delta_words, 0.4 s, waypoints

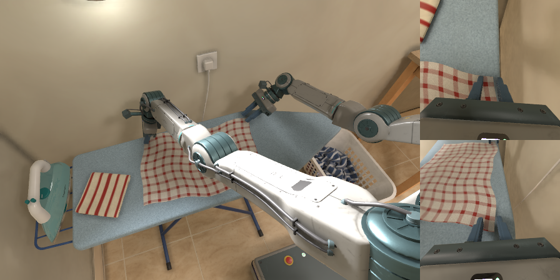R 140 814 692, -72 64 -26, -34 0 94, 28. L -282 817 588, -34 94 -7, -21 0 98, 28. Camera 1714, -2 82 57, 100 2 0

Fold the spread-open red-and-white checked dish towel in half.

R right 1 down 2 L down 2 near 1
